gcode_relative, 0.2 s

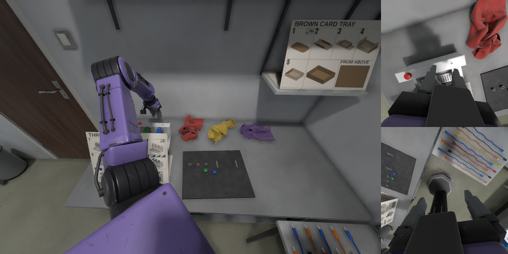R 392 -161 493, 0 0 -100, 0 -100 0, 94. L 332 743 202, 18 10 -98, 42 -91 -1, 40. Base. Head 53 45. Camera 99 65 783, 42 56 -71, 80 -60 0

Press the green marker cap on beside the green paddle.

T2 G91 G1 X28.6 Y-39.2 Z-3.5 A-0.4 B1.3 C-17.1 S39.9
